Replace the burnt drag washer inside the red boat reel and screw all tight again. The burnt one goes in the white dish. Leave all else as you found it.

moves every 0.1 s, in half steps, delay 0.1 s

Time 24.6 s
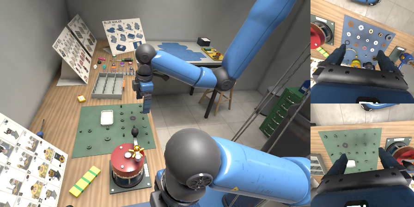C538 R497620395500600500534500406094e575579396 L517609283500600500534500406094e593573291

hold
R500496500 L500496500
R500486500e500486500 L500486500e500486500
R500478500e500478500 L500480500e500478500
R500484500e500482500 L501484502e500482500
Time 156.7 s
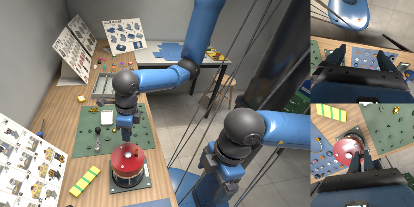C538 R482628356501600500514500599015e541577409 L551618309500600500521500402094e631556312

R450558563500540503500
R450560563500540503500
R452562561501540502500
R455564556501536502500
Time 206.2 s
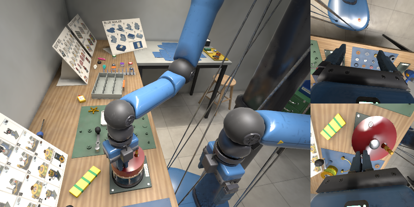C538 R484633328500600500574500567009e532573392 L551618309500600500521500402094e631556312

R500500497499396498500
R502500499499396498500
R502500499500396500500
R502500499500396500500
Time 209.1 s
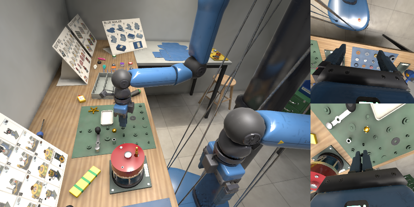C538 R477645386500600500514500599009e550578416 L551618309500600500521500402094e631556312

R500524500
hold
hold
hold
R498514501
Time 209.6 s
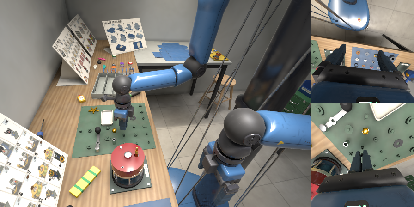C538 R477648386500600500514500599009e550578416 L551618309500600500521500402094e631556312

R498530501
R498536501
R498534501
R500524500
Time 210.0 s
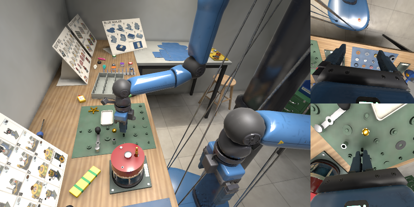C538 R476655387500600500514500599009e549578415 L551618309500600500521500402094e631556312

R500514500
R500508500
R500508500
R500508500
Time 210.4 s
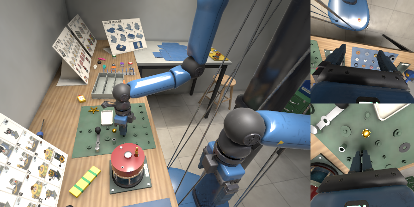C538 R476658387500600500514500599009e548578415 L551618309500600500521500402094e631556312

R500508500
hold
hold
hold
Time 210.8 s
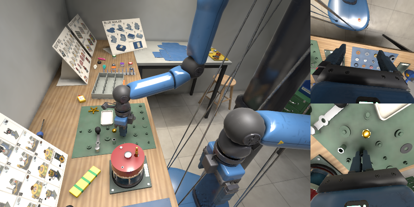C538 R476659387500600500514500599009e548578415 L551618309500600500521500402094e631556312

R500500500500500500515
R500500500500500500508
hold
hold
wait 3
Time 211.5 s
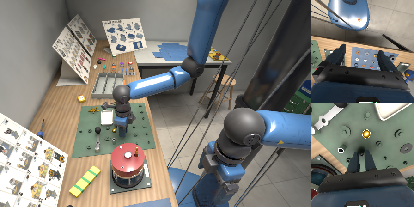C538 R476659387500600500514500599017e548578415 L551618309500600500521500402094e631556312

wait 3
R500482500
R502462499500502500500
R503452490500516500500
R503450478500532500500
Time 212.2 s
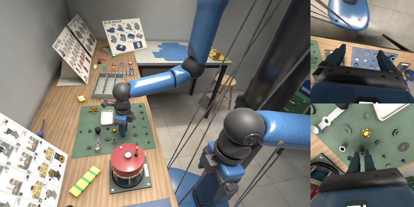C538 R476654386500600500517500599017e549578416 L551618309500600500521500402094e631556312

R502452460500554500500
R503456446499576498500
R504458438499588498500
R506458434500594500500
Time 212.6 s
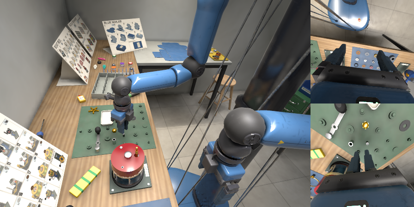C538 R477643377500600500560500580017e547578414 L551618309500600500521500402094e631556312

R506458434500594500500
R507458435499594498500
R507458435499596498500
R506458434499596498500
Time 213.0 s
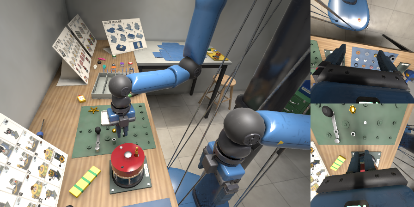C538 R479634362500600500598500522017e542578410 L551618309500600500521500402094e631556312

R505462435500594500500
R505470439500588500500
R504494461499560498500
R502516483499528498500
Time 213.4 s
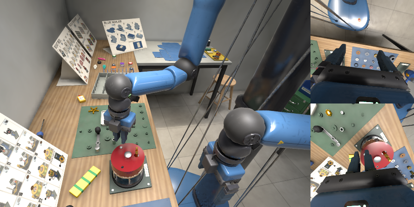C538 R480627350500600500592501461017e538577405 L551618309500600500521500402094e631556312

R501516494500510500500
hold
hold
hold
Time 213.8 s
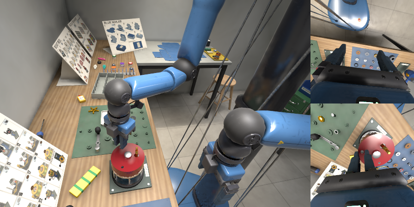C538 R480630347500600501586500449017e537576403 L551618309500600500521500402094e631556312

hold
hold
R500510500
R500520500
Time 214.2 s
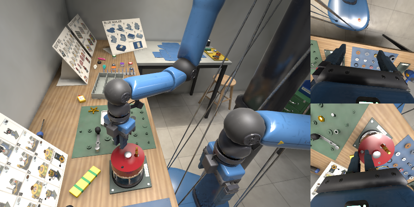C538 R480630347500600500586500450017e537576404 L551618309500600500521500402094e631556312

R502522499
R502518499
hold
R500502500
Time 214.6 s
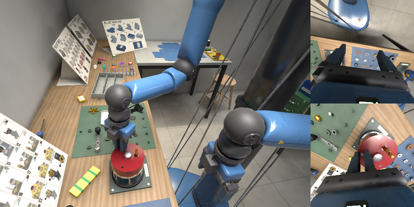C538 R480634347500600500586500450017e537576404 L551618309500600500521500402094e631556312

hold
hold
R498500501500500500483
hold
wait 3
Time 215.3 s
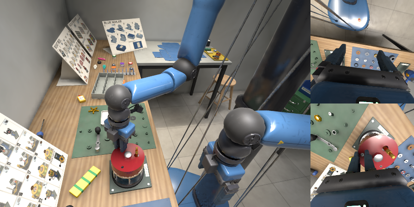C538 R480634347500600500586500450010e537576404 L551618309500600500521500402094e631556312

hold
hold
hold
hold
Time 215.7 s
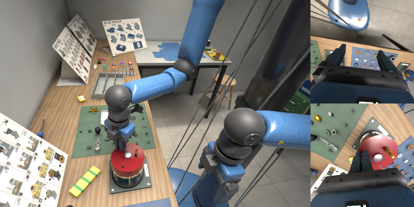C538 R480634347500600500586500450009e537576404 L551618309500600500521500402094e631556312

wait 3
R498500501498484501500
R498500501498464501500
R498500501500436500500
R498500501500408500500
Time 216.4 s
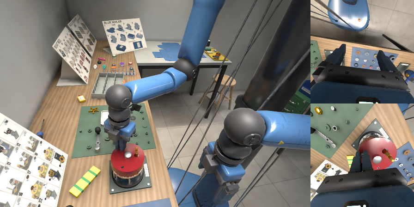C538 R480634347500600500594500467009e537577404 L551618309500600500521500402094e631556312

R498500501500396500500
R498500501500394500500
R498500501500392500500
R497500502501392502500
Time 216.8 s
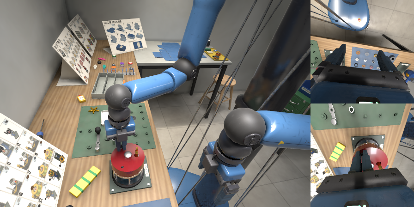C538 R480634347501600500590500543009e537576404 L551618309500600500521500402094e631556312

R497500502501392502500
R497500502500394500500
R496500501500394500500
R496500501498392501500
